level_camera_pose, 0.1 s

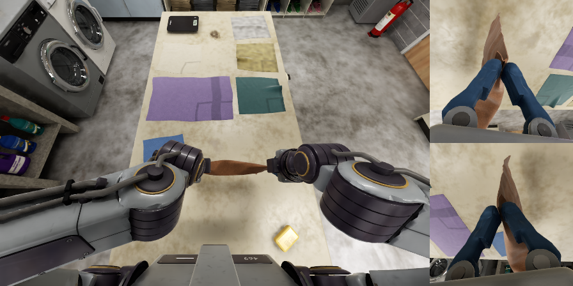R 168 397 83, 0 98 18, 1 18 -98, 2. L -55 397 82, 0 99 17, -1 -17 99, 1. Base. Head 0 69. Camera 1480, 0 93 36, 100 0 0
R542599271500598518501518402002 L486599271500599517499483599001 B500500500 E500500

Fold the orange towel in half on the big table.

R542599271500598518501518402000 L486599271500598517499483598000
